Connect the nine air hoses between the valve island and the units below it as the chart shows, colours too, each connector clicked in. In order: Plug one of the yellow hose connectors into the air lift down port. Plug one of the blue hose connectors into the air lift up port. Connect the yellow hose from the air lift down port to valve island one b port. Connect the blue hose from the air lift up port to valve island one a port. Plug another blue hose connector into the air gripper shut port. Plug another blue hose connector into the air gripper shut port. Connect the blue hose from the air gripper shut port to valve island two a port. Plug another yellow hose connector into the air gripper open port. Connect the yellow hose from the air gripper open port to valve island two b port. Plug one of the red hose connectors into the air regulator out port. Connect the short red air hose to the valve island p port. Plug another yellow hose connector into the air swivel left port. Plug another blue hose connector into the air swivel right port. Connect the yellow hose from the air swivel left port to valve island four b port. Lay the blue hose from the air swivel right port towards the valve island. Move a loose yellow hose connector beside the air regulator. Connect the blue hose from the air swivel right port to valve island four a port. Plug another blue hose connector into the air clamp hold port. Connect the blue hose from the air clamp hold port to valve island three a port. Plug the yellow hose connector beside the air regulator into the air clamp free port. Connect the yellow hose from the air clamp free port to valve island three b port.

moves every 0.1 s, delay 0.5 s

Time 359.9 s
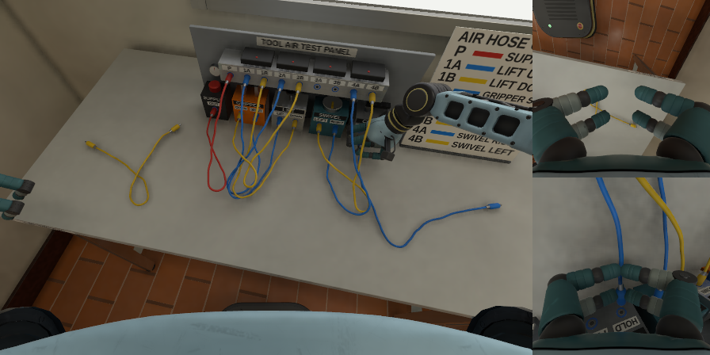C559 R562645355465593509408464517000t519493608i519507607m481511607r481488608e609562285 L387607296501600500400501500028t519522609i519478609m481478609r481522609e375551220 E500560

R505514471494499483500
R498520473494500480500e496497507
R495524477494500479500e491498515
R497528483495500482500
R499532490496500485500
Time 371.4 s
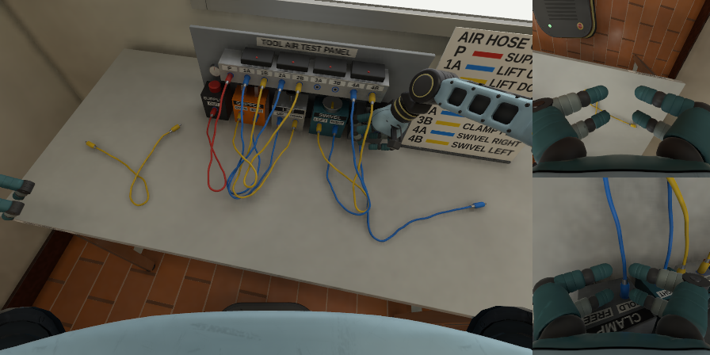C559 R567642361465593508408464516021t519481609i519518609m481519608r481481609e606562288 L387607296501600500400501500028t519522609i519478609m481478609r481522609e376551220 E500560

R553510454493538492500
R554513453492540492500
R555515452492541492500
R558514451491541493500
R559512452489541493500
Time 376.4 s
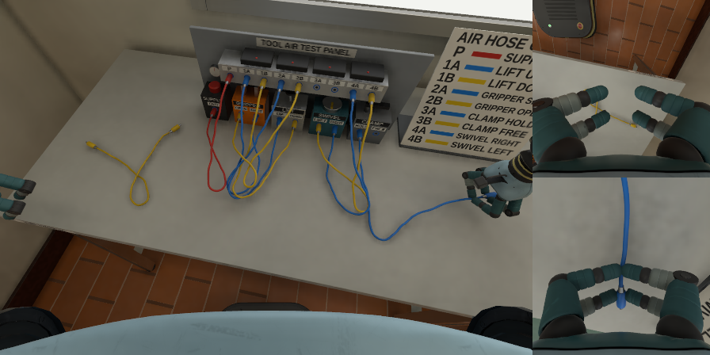C559 R628645320497600500479500598000t519494608i519508608m481511607r481488607e627555252 L387607297501600500400501500028t519522609i519478609m481478609r481522609e375551221 E500560

R447459517500481499500i500487489
R436455522500478499500
R431455525500476499500e494493527 Le499500500
R428455527500475500500e491492535
R427456527500475500500e488491541
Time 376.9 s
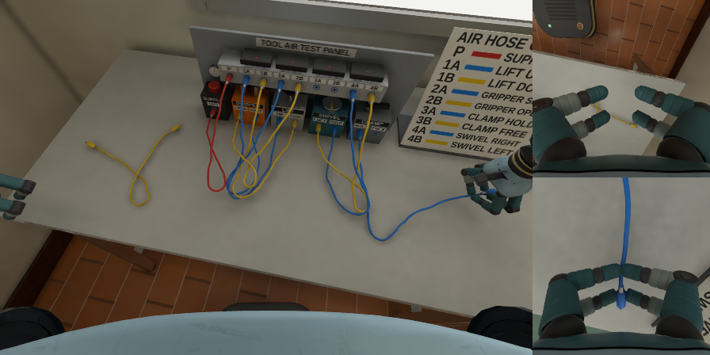C559 R624642321497600499475500597000t519494608i519508608m481511607r481488607e627554251 L387607296501600500400501500028t519522609i519478609m481478609r481522609e375551221 E500560

R426458528500475500500e483490546
R424461530501475499500e477489550
R423464532501475500500e471487554
R421467533501475500500
R421471533501475500500
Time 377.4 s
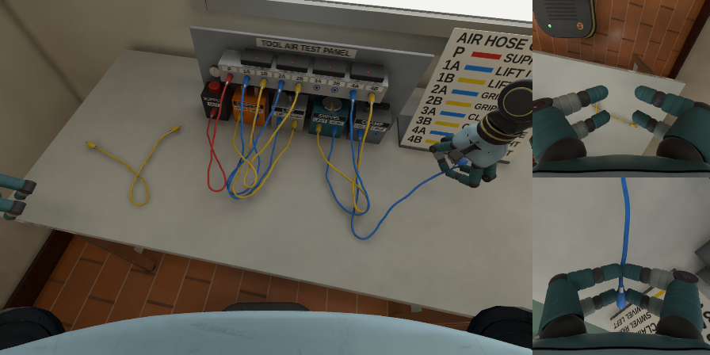C559 R600625330498600499448500586000t519494608i519507607m481511607r481488607e626552258 L387607296501600500400501500028t519522609i519478609m481478609r481522609e375551221 E500560

R420477533501475500500
R419486532501475500500
R419496532501474500500e439497549
R422508530502475500500
R427518528502476500500
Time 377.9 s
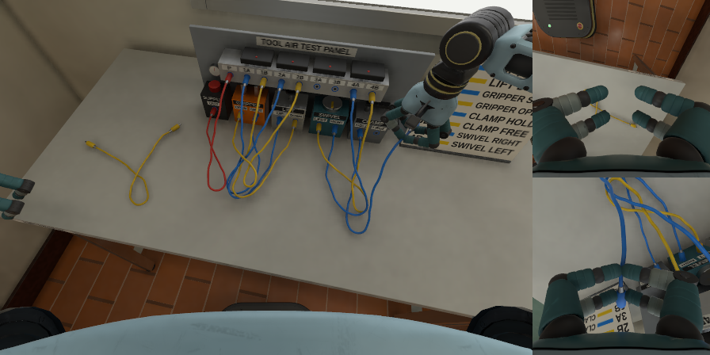C559 R571610342500600499423500564000t519494608i519507607m481511607r481488607e617547277 L387606296501600500400501500028t519522609i519478609m481478609r481522609e375551221 E500560

R441524524502481501500
R457526521502485501500
R476520518
R491512515
R499505513
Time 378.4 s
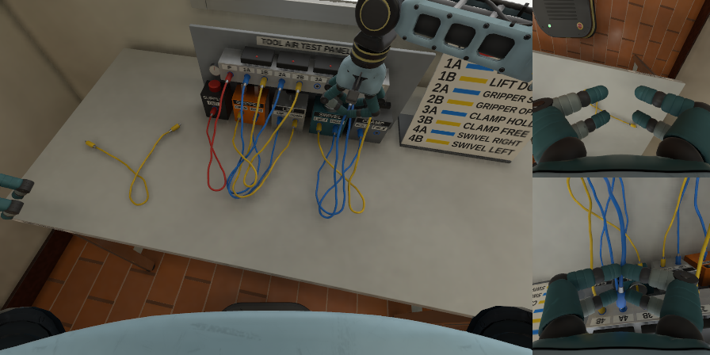C559 R541607354501600499406501535000t519494608i519507607m481511607r481488607e596545297 L387606296501600500400501500028t519522609i519478609m481478609r481522609e376551220 E500560

R502501510
hold
hold
hold
hold
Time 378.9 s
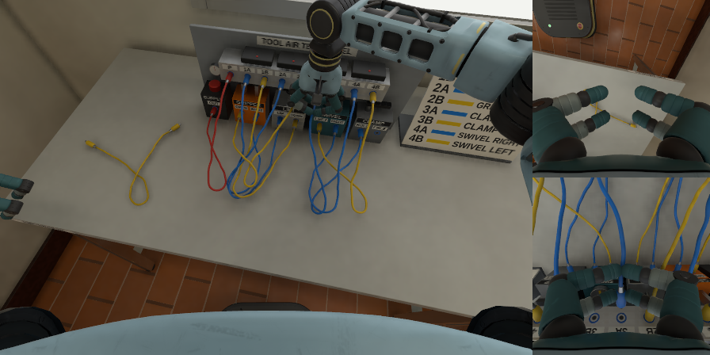C559 R528614362500600500402500520000t519494608i519507607m481511607r481488607e580550304 L387606296501600500400501500028t519522609i519478609m481478609r481522609e376552220 E500560

hold
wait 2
R502499499
hold
hold
R502499498
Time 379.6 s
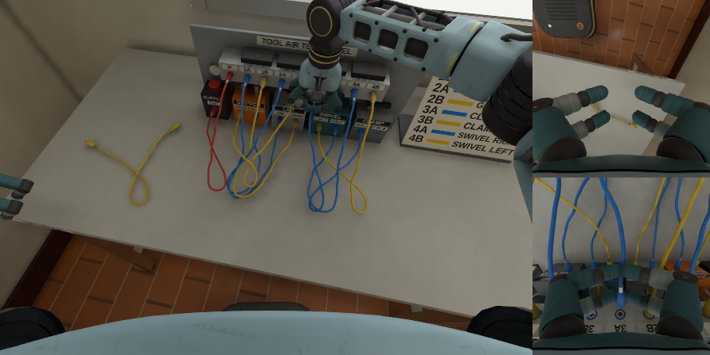C559 R528615364500600501402500520000t519494608i519507607m481511607r481488607e578550305 L387606296501600500400501500028t519522609i519478609m481478609r481522609e376552220 E500560

hold
R502499500
R503499502
R504499505
R504499508
R504499510
R504499512
R504499512
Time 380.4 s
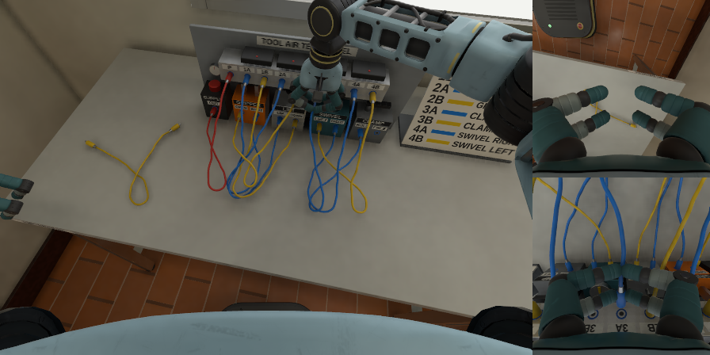C559 R528614364500600501402500520000t519494608i519507607m481511607r481488607e578550305 L387606296501600500400501500028t519522609i519478609m481478609r481522609e376552220 E500560

R504499512
R505500511
R504501509
hold
R503500506
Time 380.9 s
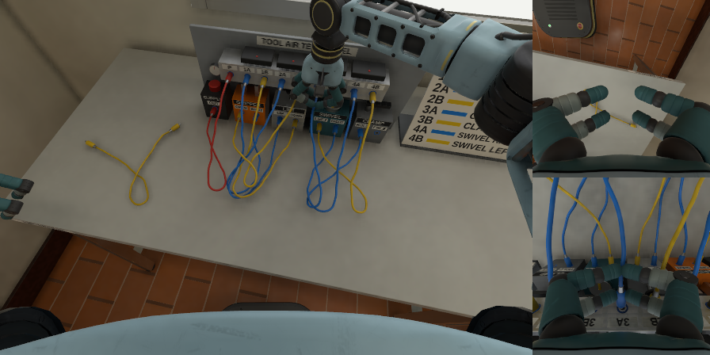C559 R529614368500600501402500520000t519494608i519507607m481511607r481488607e576551305 L387606296501600500400501500028t519522609i519478609m481478609r481522609e376552220 E500560

R503499502
R503499499
R502499497
R502499495e504495500
R501499495r500513491
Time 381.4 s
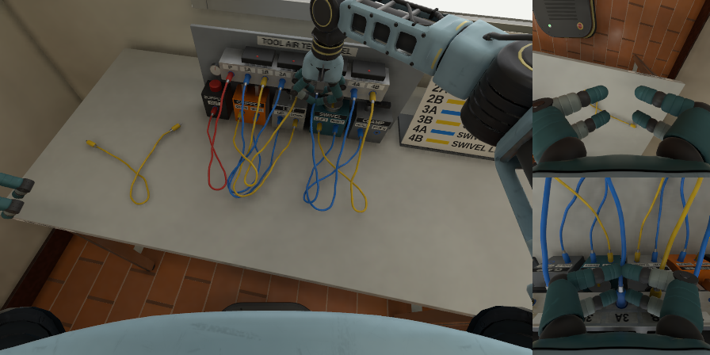C559 R530615371500600501402500519000t519494608i519507607m481511607r481488607e573552307 L387606297501600500400501500028t519522609i519478609m481478609r481522609e376552222 E500560

R501499495
hold
hold
hold
R502499499
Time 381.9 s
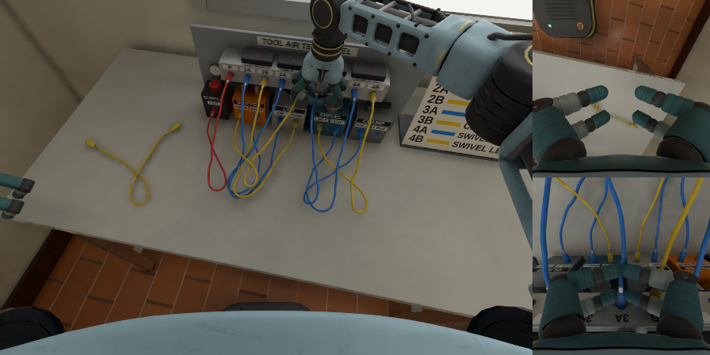C559 R530615370500600501402500519000t519494608i519507607m481511607r481488607e574551306 L387607296501600499400501500028t519522609i519478609m481478609r481522609e376552221 E500560

R503499503
R503500505
R503501506
R503501506
R503501506
R504500506
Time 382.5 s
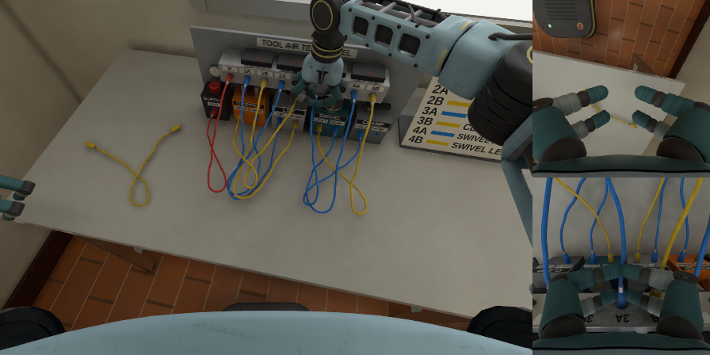C559 R530615369500600501402500519000t519494608i519507607m481512608r481488607e574551305 L387607296501600500400501500028t519522609i519478609m481478609r481522609e376551219 E500560

R504499505m500487490
R503499503
R503499500
R503500500
hold
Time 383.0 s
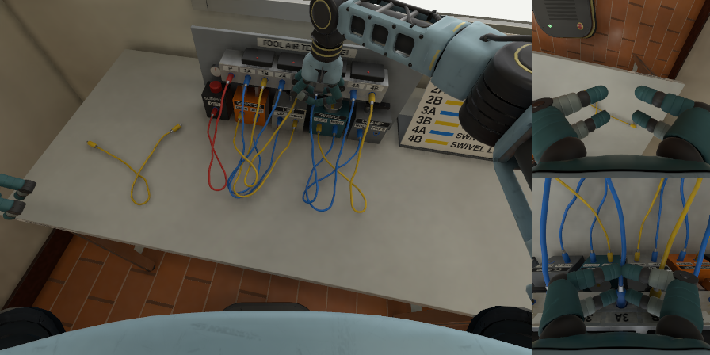C559 R530615371500600501402500519000t519494608i519507607m481511608r481488607e572552308 L387607297501600500400501500028t519522609i519478609m481478609r481522609e376552222 E500560

hold
hold
hold
R503498501t500507494i500489491m500489491r500511491
R503495501t500498498i500498497m500497497r500503497
R502487499t500489501i500510501m500507501r500493501
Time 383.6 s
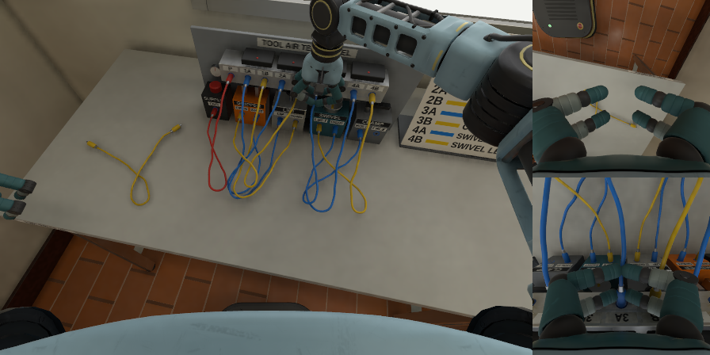C559 R530615370500600502402500519000t519494608i519507607m481511608r481488607e573552307 L387607297501600500400501500028t519522609i519478609m481478609r481522609e376552221 E500560

R500479497500502500500t500485501i500515501m500510501r500490501
R496476490499505500500t500486502i500515502m500511502r500489502
R489479481499510500500i500509501m500507501r500493501
R479485468499516501500t500497500m500503501r500497501
R470491457499522501500e507492499
R467497450498525501500e507492498
R467500449498525501500
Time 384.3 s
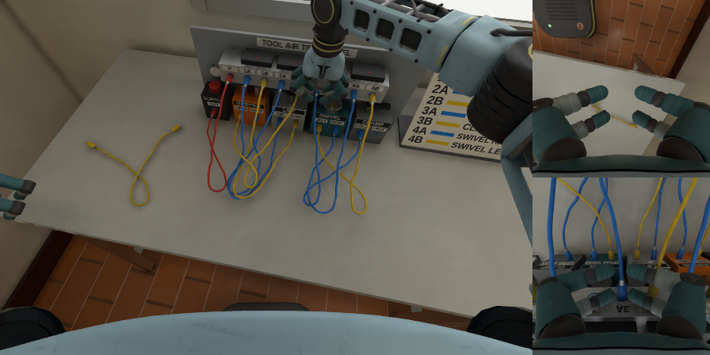C559 R530612370500600501402500520017t519483609i519516608m481518608r481482608e573550306 L387607296501600500400501500028t519522609i519478609m481478609r481522609e376552220 E500560

R471500455498523501500
R477500463498519501500
R485500475
hold
hold
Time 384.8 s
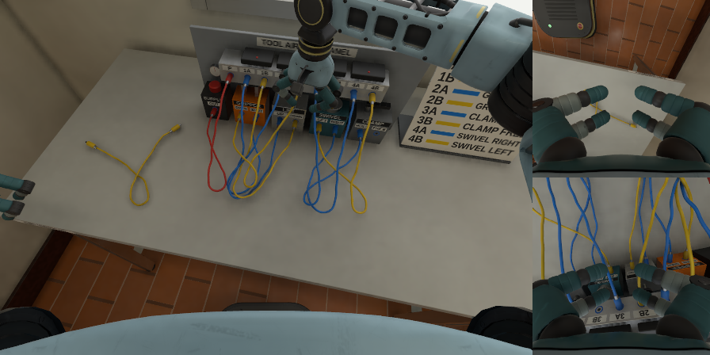C559 R520607357500600501409500543028t519478609i519522609m481522609r481478609e577546305 L387607296501600500400501500028t519522609i519478609m481478609r481522609e376551220 E500560

hold
hold
hold
B502502502
B508510506
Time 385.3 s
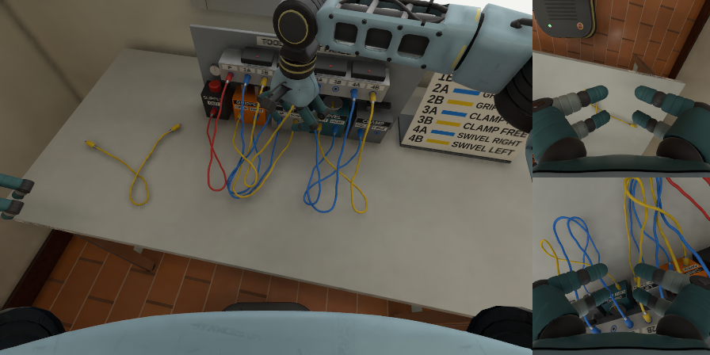C559 R513607346499600499420500559028t519478609i519522609m481522609r481478609e578545305 L387606296501600500400501500028t519522609i519478609m481478609r481522609e376552220 E500560

B516520512
B524531519
B531540525
B537547529
B540550532
B540552533
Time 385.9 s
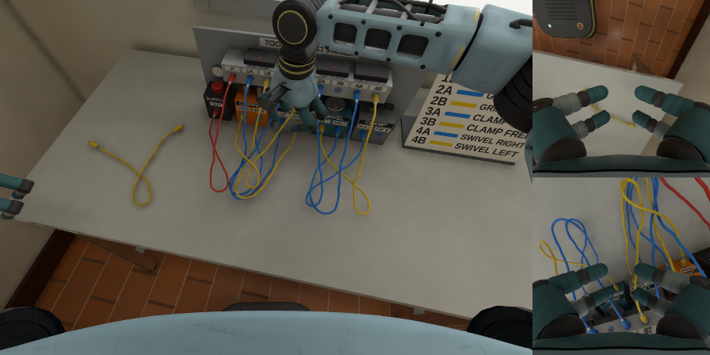C559 R512607346499600499420499560028t519478609i519522609m481522609r481478609e577545305 L386606297501600500400501500028t519522609i519478609m481478609r481522609e375552221 E500560

B539551532
B537547529
B532541526
B526533521
B518522514
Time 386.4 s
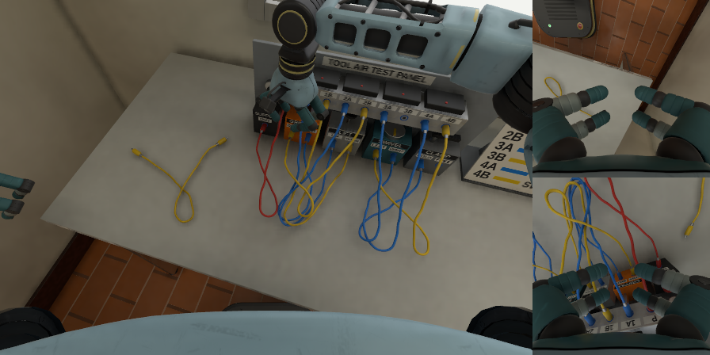C559 R512607346499600498420500560028t519478609i519522609m481522609r481478609e581545301 L387607296501600499400501500028t519522609i519478609m481478609r481522609e378551220 E500560

B509511507
hold
hold
hold
hold
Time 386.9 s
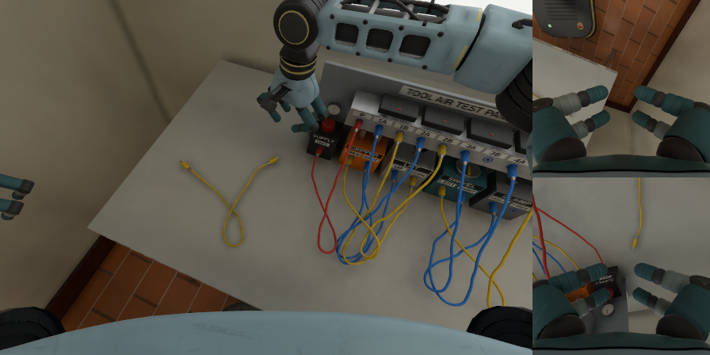C559 R513607345499600498420500560028t519478609i519522609m481522609r481478609e581545302 L388607296502600499400502500028t519522609i519478609m481478609r481522609e378551219 E500560

hold
hold
hold
hold
R497516499500504500500
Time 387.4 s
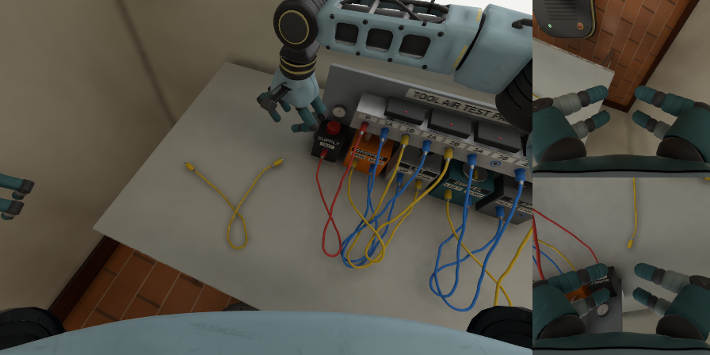C559 R512607346499600499420500560028t519478609i519522609m481522609r481478609e577545305 L387606296501600500400501500028t519522609i519478609m481478609r481522609e375552221 E500560

R490535500500509500500
R483558501499514501500
R479572501499517501500
R480578501500519501500e470538503
R482577501500519501500e469538500
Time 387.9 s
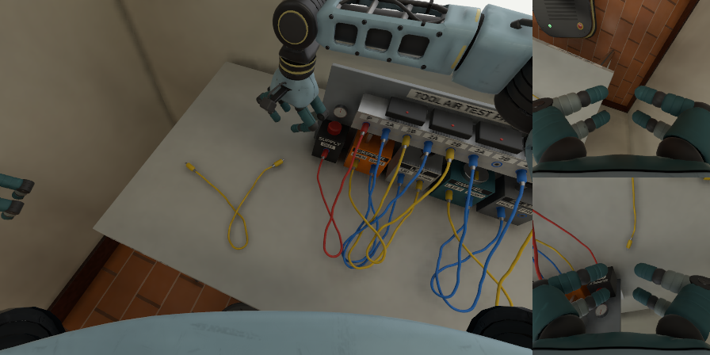C559 R512607346499600499420500560028t519478609i519522609m481522609r481478609e578545305 L387606296501600500400501500028t519522609i519478609m481478609r481522609e376552220 E500560

R486567501501515501500e474533497
R490554500501511501500
R495535499
R498519499
hold
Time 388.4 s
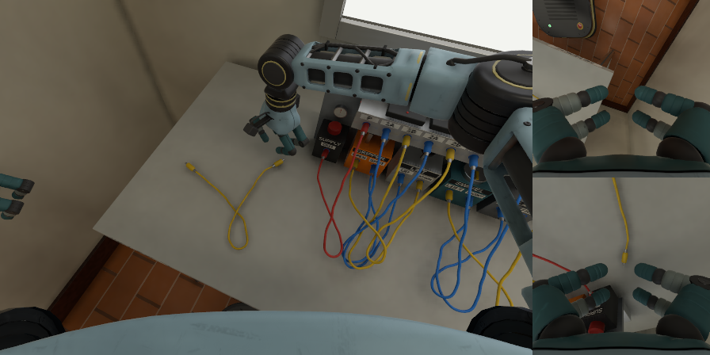C559 R506629347499600497433501574028t519478609i519522609m481522610r481478609e570555306 L387606296501600500400501500028t519522609i519478609m481478609r481522609e376551220 E500560

R501502499
hold
hold
R502511498t500505500i500495500m500495500r500505500
R502523498
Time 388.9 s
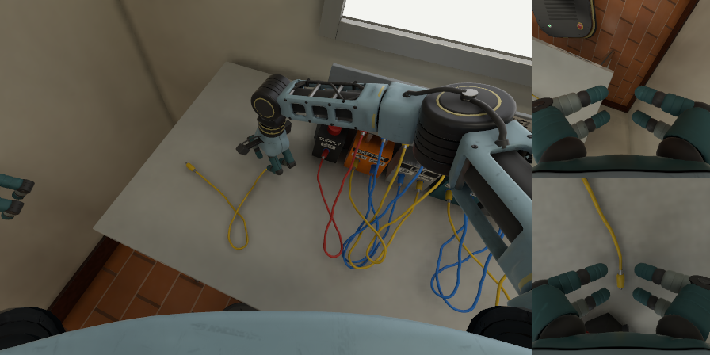C559 R503647347498600497442501581028t519478609i519522609m481522610r481478609e562565305 L387607296501600500400501500028t519522609i519478609m481478609r481522609e376552220 E500560

R502529498t500505500m500495500r500505500
R502528498t500505500i500495500m500495500r500505500
R502522499t500505500i500495500m500495500r500505500
R502517499t500505500i500495500m500495500r500505500
R501511498t500505500i500495500m500495500r500505500
R502510498t500505500i500495500m500501500r500499500
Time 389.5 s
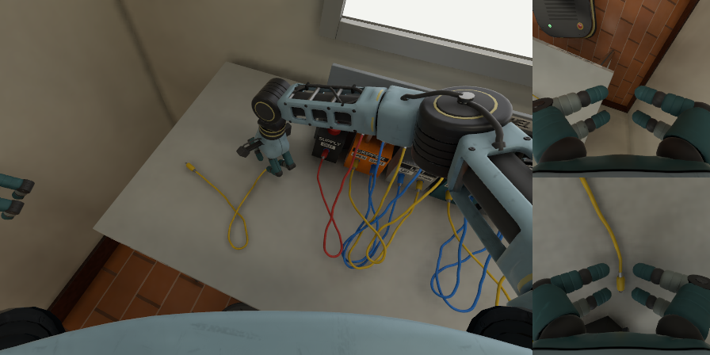C559 R503649347498600498442500581022t519481609i519519609m481520610r481480609e562567305 L387606296501600500400501500028t519522609i519478609m481478609r481522609e376552220 E500560

R501510498t500504501i500496501m500501501r500499501
Rt500504501i500496501
Rt500504502i500499502m500502502
R501508499t500502499i500496498m500496499r500504499
R501505499t500506496i500490494m500490495r500510495
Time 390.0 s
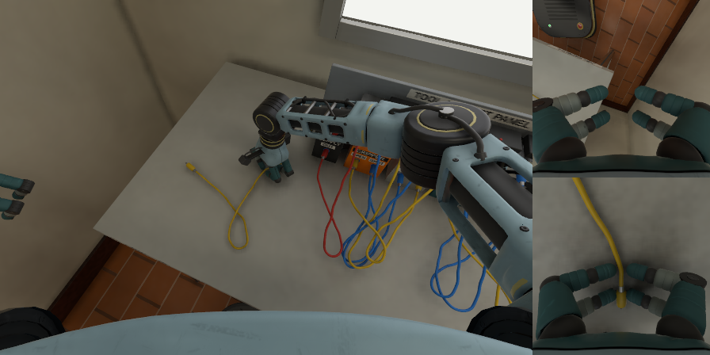C559 R503657348498600498442500581009t519488609i519513608m481513608r481487608e559571305 L387607296501600500400501500028t519522609i519478609m481478609r481522609e376552221 E500560

R501501499t500508493i500485489m500485490r500514490
R502493499r500513491
R502485499m500487491
R502475498e508483505
R502469497
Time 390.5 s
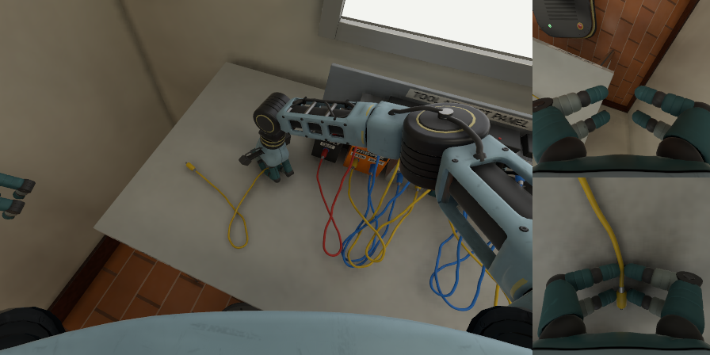C559 R503657348497600498442500581002t519492608i519511608m481514607r481487607e559571305 L387607297501600500400501500028t519522609i519478609m481478609r481522609e375552222 E500560

R502469498
R501473499
R501481500
hold
hold
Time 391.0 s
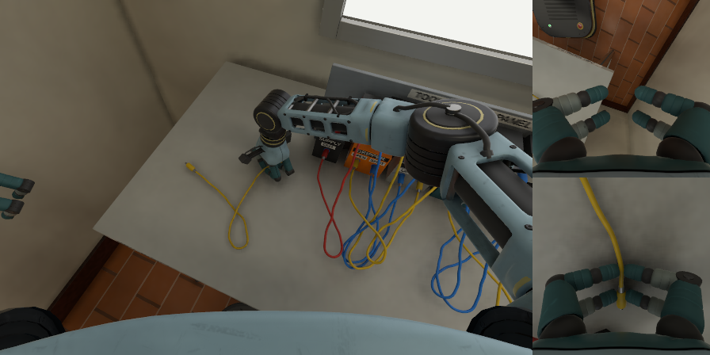C559 R503654347497600498442500581002t519492608i519510607m481512607r481488607e561569304 L387606296501600500400501500028t519522609i519478609m481478609r481522609e376551220 E500560

hold
hold
hold
R496485490
R491470480500499500500
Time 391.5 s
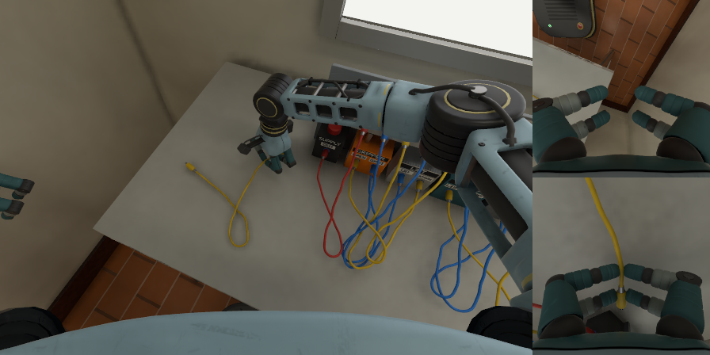C559 R503645347498600498442500581002t519492608i519510607m481512607r481488607e564564306 L387606296501600500400501500028t519522609i519478609m481478609r481522609e376552220 E500560

R484452469501498500500
R480441461e506469504
R478435453500498499500e504464503
R480433447500499499500
R484438438499501499500
R489444430499503499500
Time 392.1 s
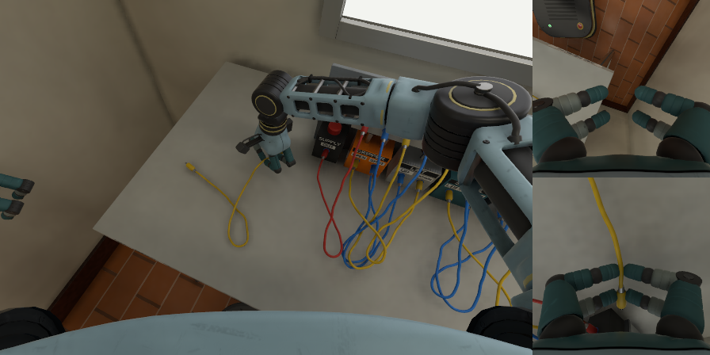C559 R502641345498600498442500581002t519492608i519510607m481512607r481488607e565562306 L387606296501600500400501500028t519522609i519478609m481478609r481522609e376552220 E500560

R494450427499504499500
R498454429499504500500
R500462438499504500500e501479498
R500470450499504500500e497481498
R501481467
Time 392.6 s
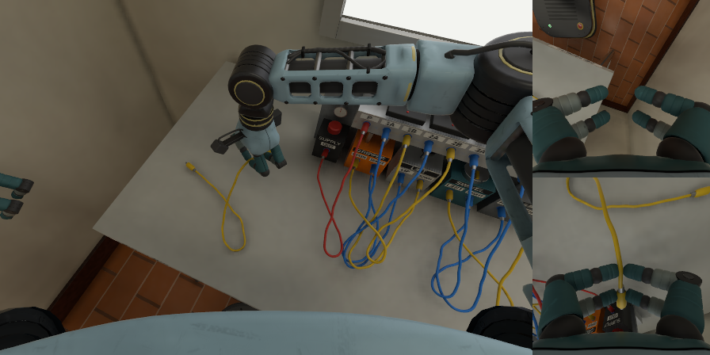C559 R495618328498600500440499580002t519492608i519510607m481512607r481488607e569549307 L387606296501600500400501500028t519522609i519478609m481478609r481522609e376552220 E500560

R501490481
hold
hold
hold
hold
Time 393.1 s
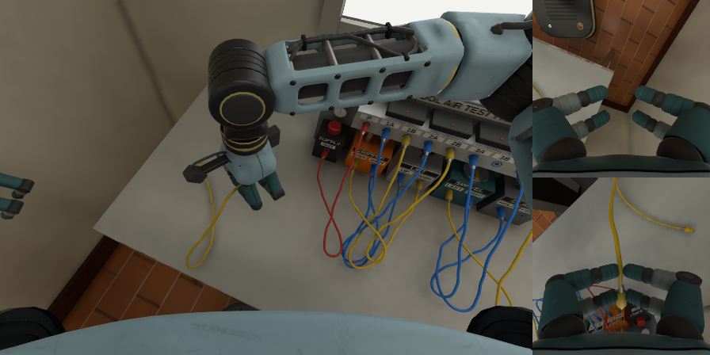C559 R493602304498600500445498583002t519492608i519510607m481512607r481488607e570541306 L387606296501600500400501500028t519522609i519478609m481478609r481522609e376552221 E500560

hold
hold
B499499498
B492494489
B480485475
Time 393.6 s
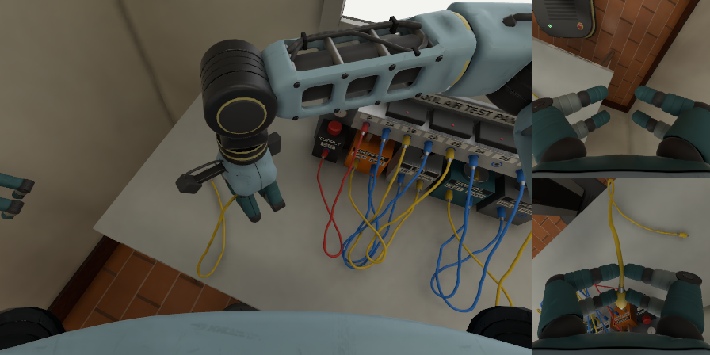C559 R493599299498600499446499584002t519492608i519510607m481512607r481488607e570539306 L387606296501600500400501500028t519522609i519478609m481478609r481522609e376552221 E500560

R504499497500500500500 B468476460
R506498494 B458469448
B452465440
B451465438
B454467442
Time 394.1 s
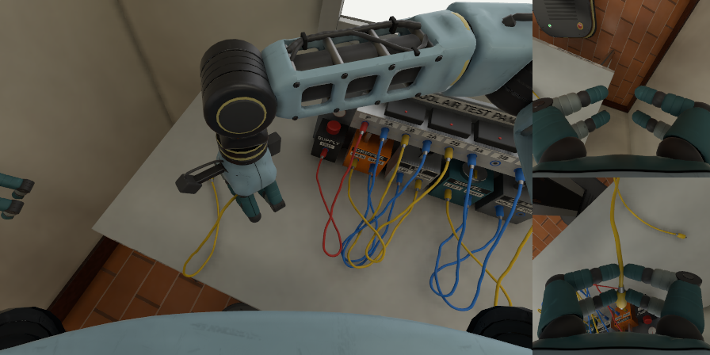C559 R493599299498600499446500584002t519492608i519510607m481512607r481488607e571539305 L387607296502600499400502500028t519522609i519478609m481478609r481522609e377551220 E500560

B461472451
B471479463
B484488479
hold
hold
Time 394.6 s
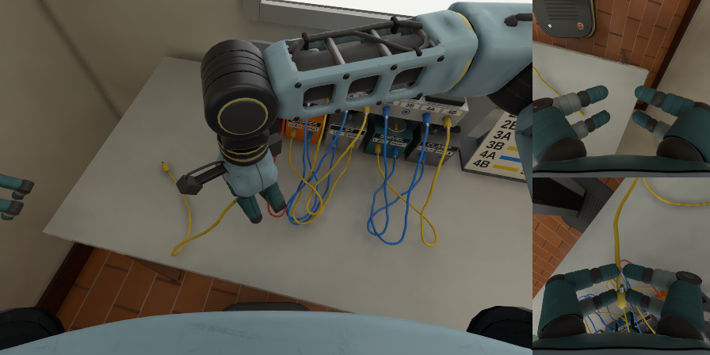C559 R492599299498600499446500584002t519492608i519510607m481512607r481488607e569539306 L387606296501600500400501500028t519522609i519478609m481478609r481522609e375552220 E500560

hold
hold
hold
hold
hold
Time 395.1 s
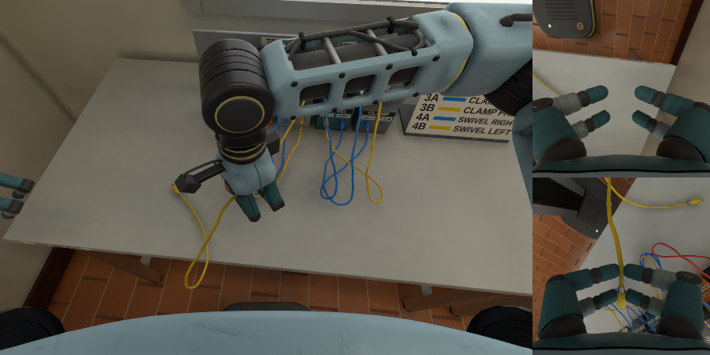C559 R492599300498600499446500584002t519492608i519510607m481512607r481488607e568539307 L387606297501600500400501500028t519522609i519478609m481478609r481522609e374552222 E500560

hold
hold
hold
hold
hold
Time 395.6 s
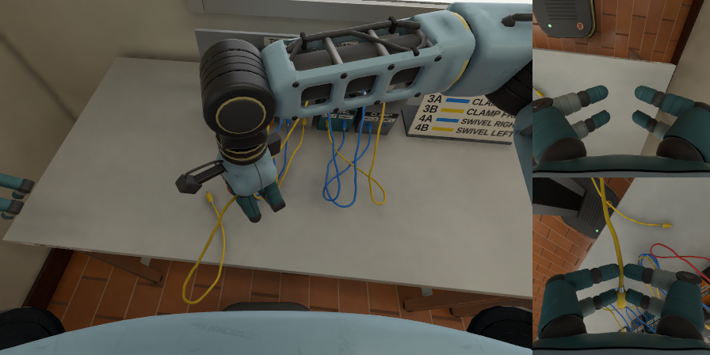C559 R493599299498600499446500584002t519492608i519510607m481512607r481488607e570539306 L387606296501600500400501500028t519522609i519478609m481478609r481522609e376552221 E500560

hold
hold
hold
hold
R518500499500502500500
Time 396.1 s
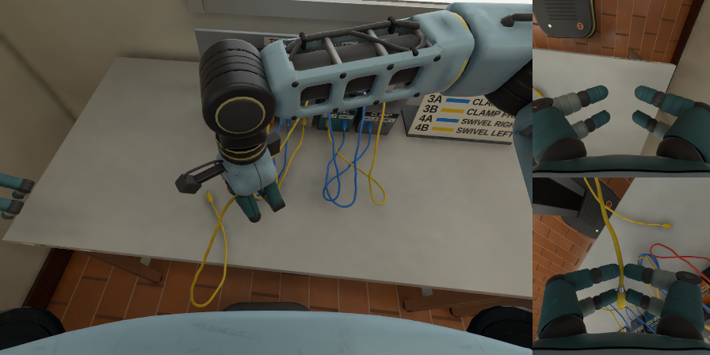C559 R493599299499600499446500584002t519492608i519510607m481512607r481488607e570539306 L387606296501600500400501500028t519522609i519478609m481478609r481522609e376552221 E500560

R536500499500503500500
R559500498500505500500
R574500498500506500500
R585500498500506500500e581503463
R589501499499505499500
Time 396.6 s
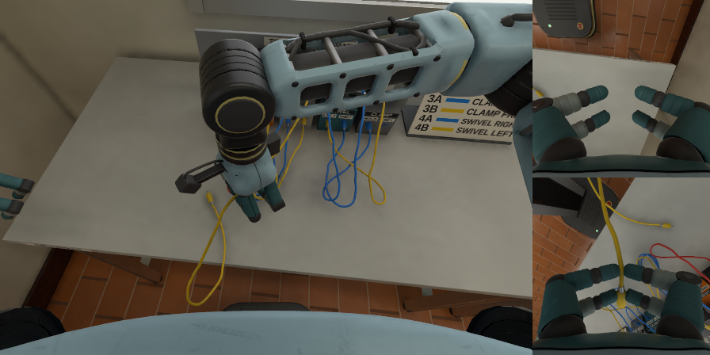C559 R493599299499600499446500584002t519492608i519510607m481512607r481488607e570539306 L387606296501600500400501500028t519522609i519478609m481478609r481522609e376552221 E500560

R590501500499504499500
R589500501
R589500504
R589501506500500499500
R589503504500497498500
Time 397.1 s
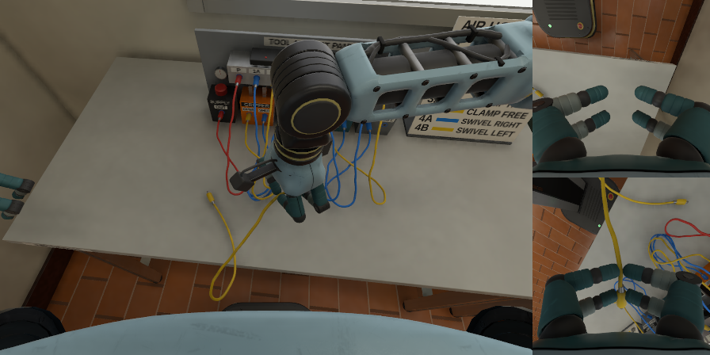C559 R512599300498600500451499587002t519492608i519510607m481512607r481488607e590540300 L387606296501600500400501500028t519522609i519478609m481478609r481522609e376552220 E500560

R589504500500493498500
R589507494500489498500
R589509490500486499500
R589511486500483499500e505513418
R589512486500482498500e499513426
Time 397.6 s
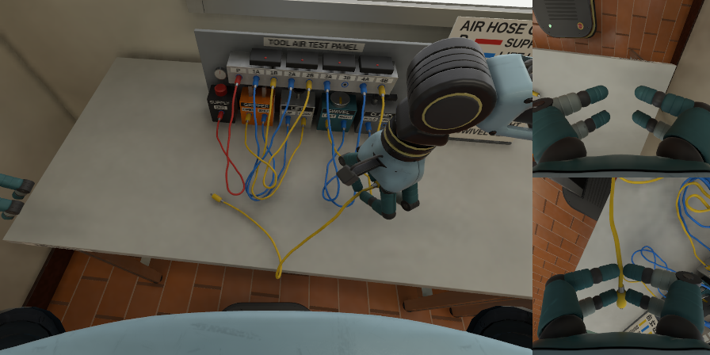C559 R546600302497600499454499589002t519492608i519510607m481512607r481488607e619545274 L387607296501600500400501500028t519522609i519478609m481478609r481522609e375552221 E500560

R586512488500481498500e495513440
R580513492500480498500
R566517502500479499500
R549521514500478499500
R528528533500475499500
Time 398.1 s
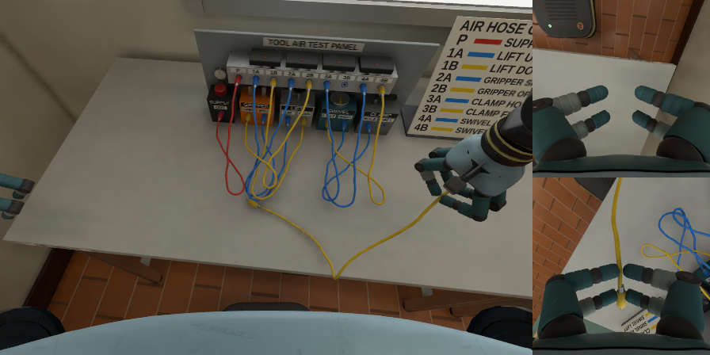C559 R579602301497600499442499582001t519492608i519510607m481512607r481488607e628550241 L387607296501600500400501500028t519522609i519478609m481478609r481522609e375552221 E500560

R510533549500471499500
R498539562500467499500
R490542569501466499500
R484543572502468499500
R478541573503471499500
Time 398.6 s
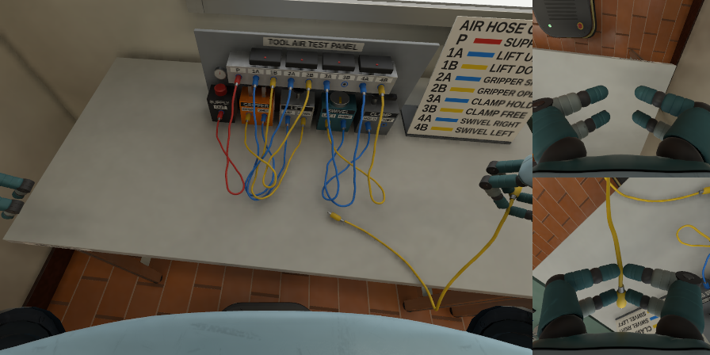C559 R607608299498600499423499564001t519492608i519510607m481512607r481488607e627553226 L387606297501600500400501500028t519522609i519478609m481478609r481522609e375552221 E500560

R470533575504479499500e475504580
R462526575504487499500e467505578
R455523571504494499500
R450524564
R450529550
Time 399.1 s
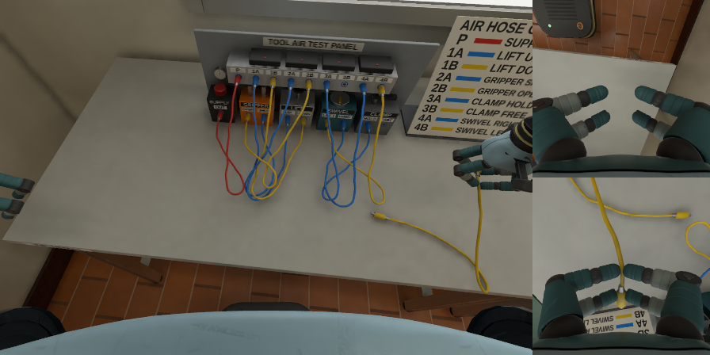C559 R608622321498600497404499528001t519492608i519509607m481512607r481488607e627551249 L387606297501600500400501500028t519522609i519478609m481478609r481522609e375552221 E500560

R454532535
R467534521
R481533513
R491524510502500500500
R497514510
